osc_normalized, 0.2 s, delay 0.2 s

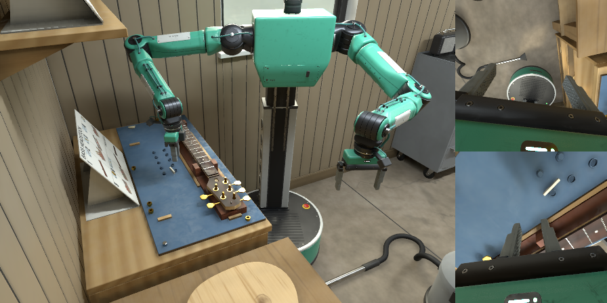R 404 -484 127, 0 0 -100, -100 6 0, 32. L 702 130 197, 0 0 -100, 0 -100 0, 110. Base. Camera 1524 -258 833, -85 -1 -52, 0 100 -2

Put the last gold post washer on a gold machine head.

[-0.187, -0.177, -0.005, 0.003, 0.002, -0.263, 0.42, 0.000, 0.000, 0.000, 0.000, 0.000, 0.000, -1.00, 0.000, 0.000, 0.000]
